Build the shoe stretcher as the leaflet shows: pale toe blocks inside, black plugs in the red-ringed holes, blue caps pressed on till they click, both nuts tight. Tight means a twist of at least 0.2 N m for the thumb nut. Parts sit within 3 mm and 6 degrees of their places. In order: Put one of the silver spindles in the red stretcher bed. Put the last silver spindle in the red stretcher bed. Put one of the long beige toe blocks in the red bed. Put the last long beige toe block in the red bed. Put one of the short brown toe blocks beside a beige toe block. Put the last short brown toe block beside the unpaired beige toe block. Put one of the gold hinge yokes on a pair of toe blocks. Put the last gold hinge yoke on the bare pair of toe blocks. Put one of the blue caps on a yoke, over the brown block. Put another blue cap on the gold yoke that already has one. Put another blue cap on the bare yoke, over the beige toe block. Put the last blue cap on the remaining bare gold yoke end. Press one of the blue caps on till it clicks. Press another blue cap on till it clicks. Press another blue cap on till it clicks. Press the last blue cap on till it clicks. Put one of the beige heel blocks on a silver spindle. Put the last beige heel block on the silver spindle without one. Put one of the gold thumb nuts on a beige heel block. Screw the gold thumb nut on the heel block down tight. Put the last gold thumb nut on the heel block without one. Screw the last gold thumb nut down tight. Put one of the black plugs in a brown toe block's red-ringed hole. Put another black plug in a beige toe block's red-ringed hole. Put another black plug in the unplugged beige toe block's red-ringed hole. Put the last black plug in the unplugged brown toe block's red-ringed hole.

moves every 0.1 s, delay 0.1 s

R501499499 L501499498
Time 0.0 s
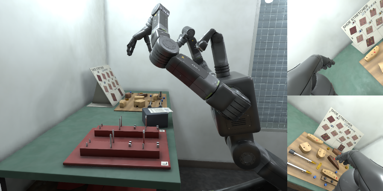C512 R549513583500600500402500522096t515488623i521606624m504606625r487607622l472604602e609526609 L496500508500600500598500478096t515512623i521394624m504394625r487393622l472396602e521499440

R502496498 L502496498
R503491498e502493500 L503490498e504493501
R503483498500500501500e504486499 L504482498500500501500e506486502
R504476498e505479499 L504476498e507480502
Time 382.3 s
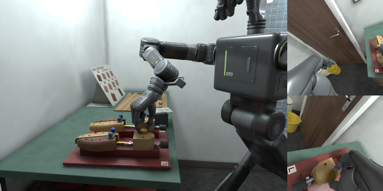C512 R501565405500600499413499450007t514531624i515564625m506543570r491540562l479539556e508493492 L555479365500600500588500548096t515512623i521394624m504394625r487393622l472396602e624466325

R501498500500522500500t507535484i507464482m500500497r499500497l501501498
R501498501500522500500
R502498501500522500500t511535483m500500497r500501498l500501498
R502498501500522500500
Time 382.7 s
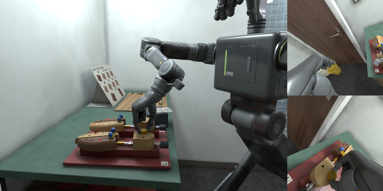C512 R501565405500600499403499477007t509532624i516563625m506543567r490540559l479540553e509494485 L555479365500600500588500548096t515512623i521394624m504394625r487393622l472396602e625466325

R502498501500522500500t514535483m500500497r500501498l500501498e505500479
R502498501500521500500
R502498502501514500500t518534484m500501498r499501499l500501499
hold
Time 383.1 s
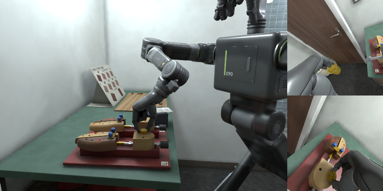C512 R501565406499600500400499506002t507535622i516561625m507543564r490541557l479541551e511495479 L555479365500600500588500548096t515512623i521394624m504394625r487393622l472396602e625466325

R502498495499501499500
Rt505514493i506472485m500501500r500501499
hold
R504496496t506510496i505475487m500500501r500501500
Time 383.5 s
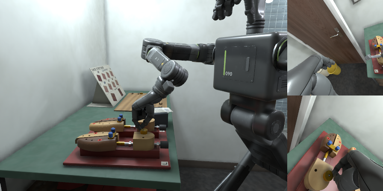C512 R500565407500600500401500512000t512552616i517554623m507544562r490542556l478542551e511495478 L555479366500600500588500548096t515512623i521394624m504394625r487393622l472396602e624466325

R502493504499499500500t505493503i502491496m500500504r500500503l501498503
R501490506t503474507i499511501m500499508r500498508l501498506
R503488502t502468507i498520502r500498506l501498507
R503489496500500500500i498520502r500499503
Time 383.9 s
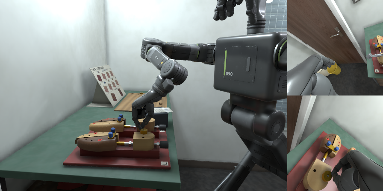C512 R500563408500600500401500511000t513546619i517554623m507544566r490542559l479540554e510494480 L555479365500600500588500548096t515512623i521394624m504394625r487393622l472396602e625466325

R503492491m500500502r500500502l500499503
R502495491m500500502r500500502
Rm500500504r500500502
Rr500500502
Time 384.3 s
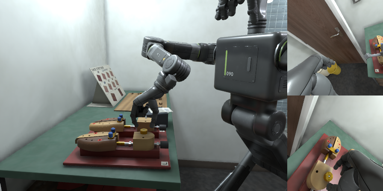C512 R502560405500600500401500512024t515520625i515574625m507544571r490541564l479539559e511493477 L556479365500600500588500548096t515512623i521394624m504394625r487393622l472396602e625466325

hold
hold
hold
Rt500497500i500505501m499500504
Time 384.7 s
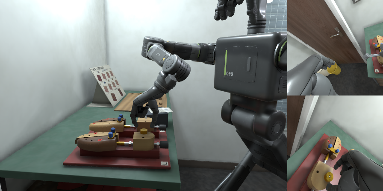C512 R502560405500600500401500512025t515519625i515574625m507544574r490541566l479539559e511493477 L555479365500600500588500548096t515512623i521394624m504394625r487393622l472396602e624466325

Rt500487501i503515502m498505522
Rt500476500i505521501m497527543
Rt500474499i505524498m501548544
Rt500480497i503513498m502556527
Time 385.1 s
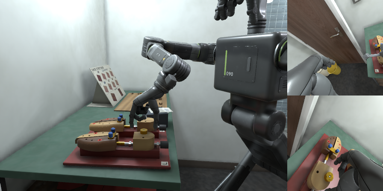C512 R502560405500600500401500512057t515502626i519593627m505556609r490541566l479539559e511493477 L555479365500600500588500548096t515512623i521394624m504394625r487393622l472396602e624466325

Rt500490498i504510498m501538508
Ri503504499m501519500
hold
hold
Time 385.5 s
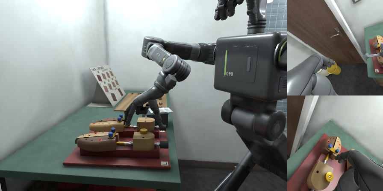C512 R502560405500600500401500512096t515488623i523606624m506605625r490541566l479539559e511493477 L555479365500600500588500548096t515512623i521394624m504394625r487393622l472396602e624466325

Rt500502501i500494501m500496500
Rt500508501i500489501m500490500
Rt500511501i500486500m500487500
Rt500514501i500488500m500487500
Ri500488500m500488500
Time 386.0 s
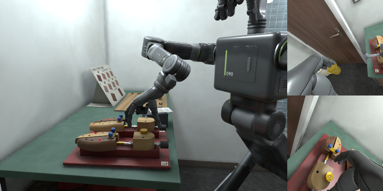C512 R502560405500600500401500512087t515493624i523595625m507597625r490541566l479539559e511493477 L555479365500600500588500548096t515512623i521394624m504394625r487393622l472396602e624466325

Rt500505499i500487500m500488500
Rt500503498i500488500m500488500
Rt500507499i500488500m500488500
Rt500511500i500495500m500490500
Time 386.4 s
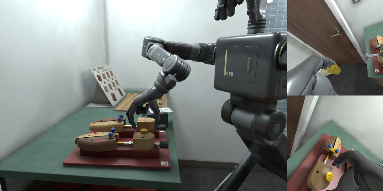C512 R502560405500600500401500512061t515504625i523579625m506581625r490541566l479539559e511493477 L555479365500600500588500548096t515512623i521394624m504394625r487393622l472396602e624466325

Rt500512500i500496500m500495500
Rt500511500m500497500
Rt500503500i500497500m500498500
Rt501513498i499491499m500491498r500500498l500500498
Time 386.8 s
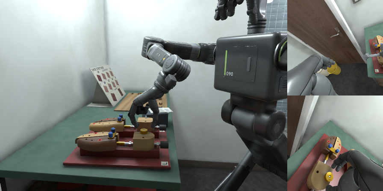C512 R502560405500600500401500512040t515517624i523572625m506572625r490541566l479539559e511493477 L555479365500600500588500548096t515512623i521394624m504394625r487393622l472396602e624466325

Rt500503500i501500500m500500501r500500501l500500501
Rt500509498i500497499m500497499r500499500l501500500
R500504501t499497501i501505501m500505501r500500501l500500501
R500508501m500503500
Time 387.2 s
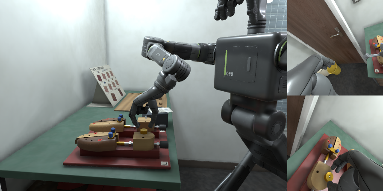C512 R502560405500600500401500512029t515525624i524569625m506569625r490540566l479539559e511493477 L555479365500600500588500548096t515512623i521394624m504394625r487393622l472396602e624466325

R501510501t500496501
R501507501i500501500
R501504501
R500502502
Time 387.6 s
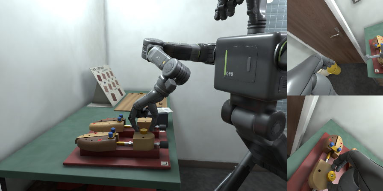C512 R502564404500600500401500512034t515522624i524572626m506572625r490540566l478539560e511495477 L555479365500600500588500548096t515512623i521394624m504394625r487393622l472396602e624466325

hold
hold
hold
Rt500505500i500494500m500495500
hold
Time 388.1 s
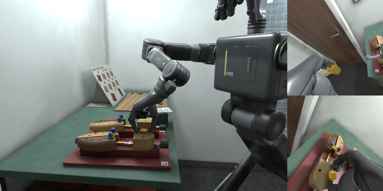C512 R501564405500600500401500512034t515522624i524572626m506572625r490540566l478539560e511496477 L555479365500600500588500548096t515512623i521394624m504394625r487393622l472396602e624466325

Rt500505500i500494500
Rt500504500i500494500m500495500
Rt500504500i500494500
Rt500499500i500499500m500495500
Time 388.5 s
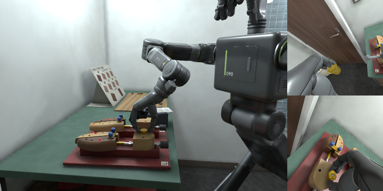C512 R501564405500600500401500512023t515527624i524565626m506566625r490540566l478539560e511496477 L555479365500600500588500548096t515512623i521394624m504394625r487393622l472396602e624466325

R501499501500504500500m500495500
R501499501500511500500m500495500
R501499500500516500500t500503499i499497499m500500499e504503487
R501499500500518500500t501516496i498491497m499494497r500500499l501500499
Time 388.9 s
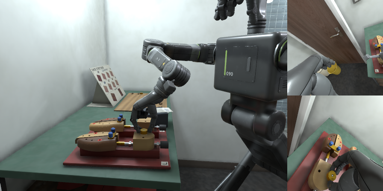C512 R501564405500600500402500518022t515526625i524564626m507561626r490540566l478539560e511496476 L555479365500600500588500548096t515512623i521394624m504394625r487393622l472396602e624466325

R502499501500515500500t503528491i498485495m499488494r500500497l501500497
Rt504527490i498485495m499487494
Rt504525491r500500497
Rt505528489i497484494m499485493r500500497l501501497
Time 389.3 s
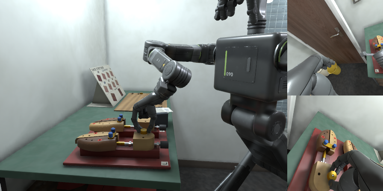C512 R502564404500600500407500536017t513530624i525562625m506562625r490540563l479539557e513498471 L555479365500600501588500548096t515512623i521394624m504394625r487393622l472396602e624466325

Rt506531487i496482493m499483492
R500499502500502500500t506534484i496480492m499482491r500500497
R500499501500509500500t506531487i496481493m500485493r500501497l500500498
R500499502500517500500t506533485m501485492l500500498e505503487
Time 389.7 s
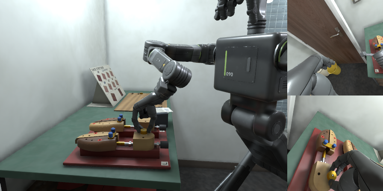C512 R502564404500600500407500537016t514531624i524562625m504560625r490540560l479540554e513498471 L555479365500600500588500548096t515512623i521394624m504394625r487393622l472396602e624466325

R500499502500522500500t507534485i495479492r500501497l500500498
R500499501500522500500t508534484m501485492l500501498
R500499501499515500500r499501498
hold
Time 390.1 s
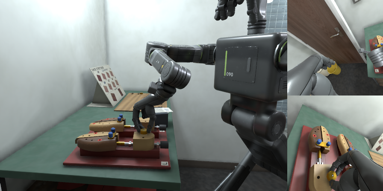C512 R502565405500600500419500559015t511531624i523562626m505560624r490541557l479540552e515500466 L556479365500600500588500548096t515512623i521394624m504394625r487393622l472396602e624466325

hold
Rt513534484r500501499l500501500
hold
hold
R500499501500507500500
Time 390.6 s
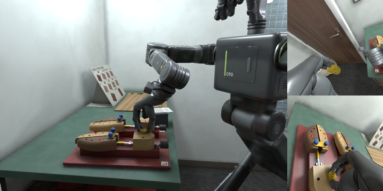C512 R502565405499600500423500563015t510531623i523562626m506560624r490543556l478542551e515500465 L556479365500600500588500548096t515512623i521394624m504394625r487393622l472396602e624466325

R500499500500514500500
R500499500500518500500t514535484
R500499500500517500500
R500499501500512499500
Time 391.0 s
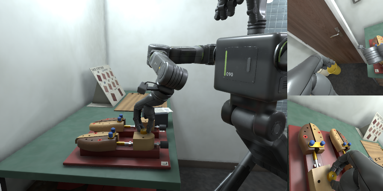C512 R501565405499600500434499576015t508531623i523561625m506560624r490543556l478542551e517502463 L556479365500600500588500548096t515512623i521394624m504394625r487393622l472396602e624466325

Rt517535483i497480491
R500498501499502500500
hold
Rt518535483
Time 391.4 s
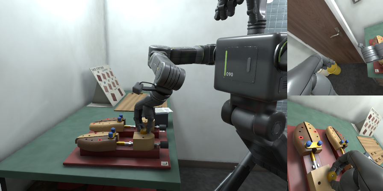C512 R502565405500600500440500580015t508531623i523562625m506560624r490543556l478542551e518503461 L555479365500600500588500548096t515512623i521394624m504394625r487393622l472396602e624466325

hold
Rt510519494i499489496m500492496
Rt499500500i500499500m500499500
Rt500499500i500501500m500501500
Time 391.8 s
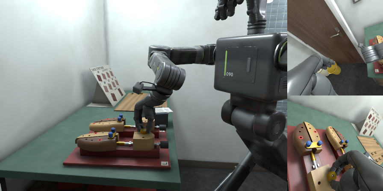C512 R502565405500600500440500580015t509531623i523562625m506560625r490543556l478542551e518503461 L556479365500600500588500548096t515512623i521394624m504394625r487393622l472396602e624466325

R500499500t500499500i499502500m500501500
Rt501499500i499502500m500502500
Rt501498500i500503500m500502500
Rt504492500i500509500m500509500r500500503l501498502
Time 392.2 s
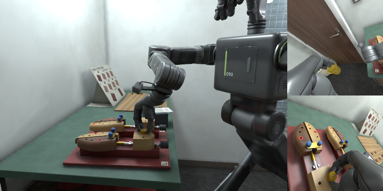C512 R501564404500600500441500580021t507528623i523565626m506563625r490543556l478542551e518503461 L555479365500600500588500548096t515512623i521394624m504394625r487393622l472396602e624466325

Rt506491501i501510500m500512500r500499503l501497503
Rt506494501i501506500m500509500r500498507l500498505
Rm500503500r500499504l500499504
Rt502500500
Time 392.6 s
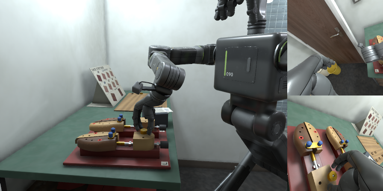C512 R501565404500600500441500580039t513520624i524574626m506574625r490541561l478539555e518503461 L555479365500600500588500548096t515512623i521394624m504394625r487393622l472396602e624466325

Rt501501500r500500502l501500502
R500491502e500492500
R500478504500499500500r500500502l500500502
R501464508500498501500r500500502l500500502e497471508
R501455516500495501500e496455515
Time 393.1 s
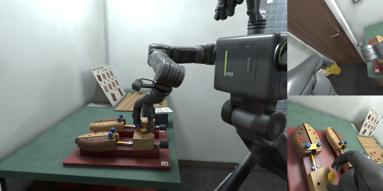C512 R501561405500600500440500580038t515521624i524573626m506573625r490541564l479539558e517500461 L555479365500600500588500548096t515512623i521394624m504394625r487393622l472396602e624466325

R501457527500492500500e495445527 Le501499500
R499468541500488500500r500499501e494444542
R500483552500485499500e494454551
R499492557500483499500e493470558
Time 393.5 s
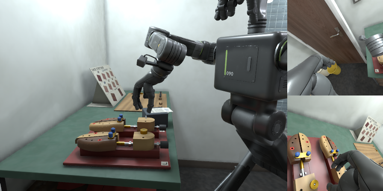C512 R501546414498600499432499574037t515521624i524573626m506573625r490541565l478539559e515481472 L556479365500600500588500548096t515512623i521394624m504394625r487393622l472396602e625466325

R500497557501483499500e493485561
R500499557501483500500e495493563
R500499550500485500500e499496558
R500500539500488500500e502497546
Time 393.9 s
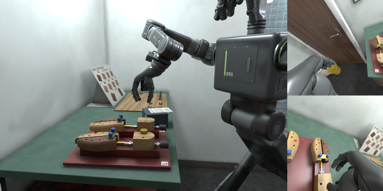C512 R501544436499600499417500556037t515521624i524573626m506573625r490540566l479539559e512473496 L555479365500600500588500548096t515512623i521394624m504394625r487393622l472396602e625466325

R501500525501492500500
R501499512
hold
hold
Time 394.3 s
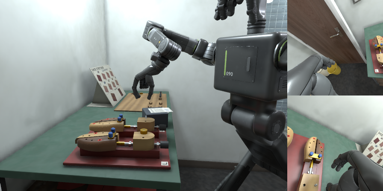C512 R501544447499600499411499545037t515521624i524573626m506573625r490540566l479539559e513472510 L556479365500600500588500548096t515512623i521394624m504394625r487393622l472396602e625466325

hold
hold
hold
B500498495
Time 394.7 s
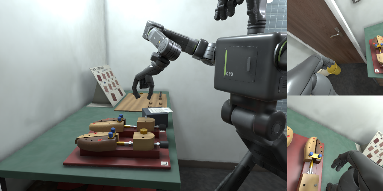C512 R501544447499600500411499545037t515521624i524573626m506573625r490540566l479539559e513472510 L555479365500600500588500548096t515512623i521394624m504394625r487393622l472396602e625466325

B498494481
B496489463
B495484448
B494481441
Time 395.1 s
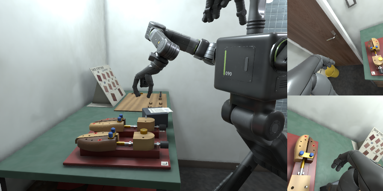C512 R500544458499600500415499552037t515521624i524573626m506573625r490540566l479539559e516472517 L549479372500600501591500542096t515512623i521394624m504394625r487393622l472396602e618466327

R500499503499500500500 B494482442
B495485453
B497491469
hold
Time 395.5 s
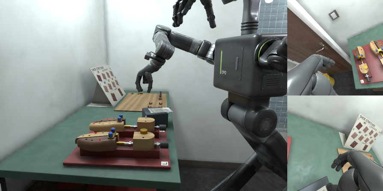C512 R502545485499600499424500564037t515521624i524573626m506573625r490540566l479539559e527472541 L537479393500600500596500527096t515512623i521394624m504394625r487393622l472396602e597466336

hold
hold
hold
hold
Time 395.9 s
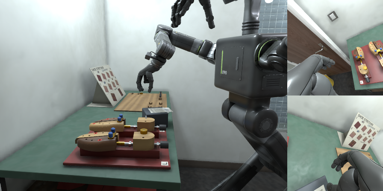C512 R503544485499600500424499565037t515521624i524573626m506573625r490540566l479539559e529472543 L537479392500600501596500526096t515512623i521394624m504394625r487393622l472396602e594466337

hold
hold
hold
hold
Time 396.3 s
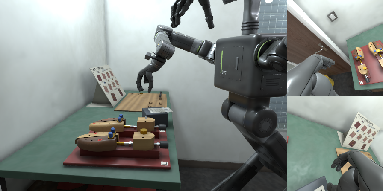C512 R503544485499600499424499565037t515521624i524573626m506573625r490540566l479539559e529472543 L537479393500600500597500526096t515512623i521394624m504394625r487393622l472396602e594466337

R500500516500501500500
R499501533500503500500
R499503550500505500500
R499505557500505500500e524507547
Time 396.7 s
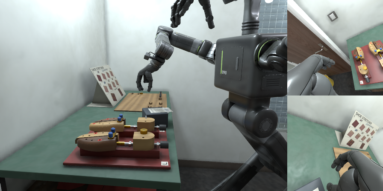C512 R502545493499600500426499567037t515521624i524573626m506573625r490540566l479539559e531473549 L537479392500600501597500526096t515512623i521394624m504394625r487393622l472396602e594466337

R499505562500506500500e530508550
R499505561500506500500
R499505561500506500500
R498505560500505500500
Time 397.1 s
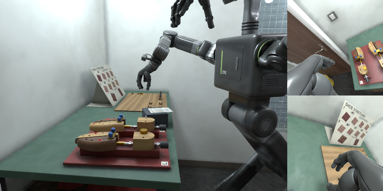C512 R501547517499600499431500573037t515521624i524573626m506573625r490540566l479539559e542476568 L537479393500600500597500526096t515512623i521394624m504394625r487393622l472396602e594466337

R498505560501505500500
R498505560501506500500
R498505560501506500500
R498505560500506500500
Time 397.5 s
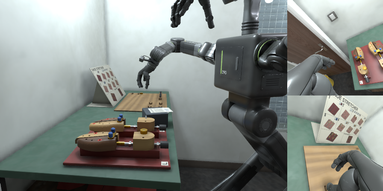C512 R500549541499600499437500577037t515521624i524573626m506573625r490540566l479539559e557485584 L537479393500600500597500526096t515512623i521394624m504394625r487393622l472396602e594466337

R498505559500505500500
R498505560501506500500
R498505560501506500500
R498505560501506500500
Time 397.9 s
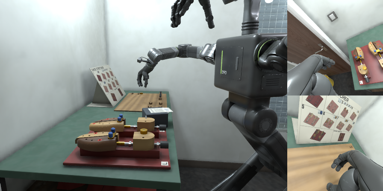C512 R499552565500600499443500582037t515521624i524573626m506573625r490540566l479539559e573495594 L537479393500600500597500526096t515512623i521394624m504394625r487393622l472396602e594466337

R498505559500505500500
R498504560501505500500
R498504559501506501500
R498504558501506501500
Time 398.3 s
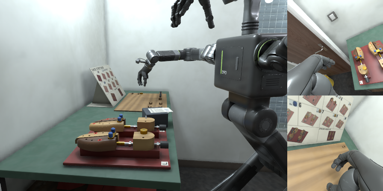C512 R498554589500600500449500586037t515521624i524573626m506573625r490540566l479539559e584501597 L537479393500600500597500526096t515512623i521394624m504394625r487393622l472396602e594466337

R497505559500506500500
R497505559500505500500
R497504558501505500500
R498504559501506500500
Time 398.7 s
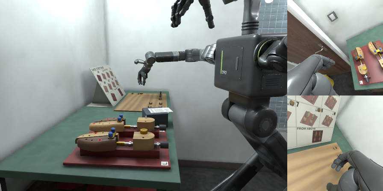C512 R497556613500600499456501590037t515521624i524573626m506573625r490540566l479539559e587503598 L537479393500600500597500526096t515512623i521394624m504394625r487393622l472396602e594466337

R497504558501506501500
R497505558501506501500
R497505558501505500500
R497508557501505500500
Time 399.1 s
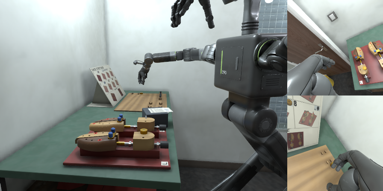C512 R496559636500600499463501593037t515521624i524573626m506573625r490540566l479539559e583501597 L537479393500600500597500526096t515512623i521394624m504394625r487393622l472396602e594466337

R497516552500505500500
R497523546500505500500
R496526532501504501500
R496525516
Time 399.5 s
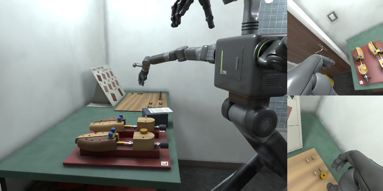C512 R495566657501600498469502595037t515521624i524573626m506573625r490540566l479539559e570500592 L537479393500600500596500526096t515512623i521394624m504394625r487393622l472396602e595466337

R498518505
R499508500
hold
hold
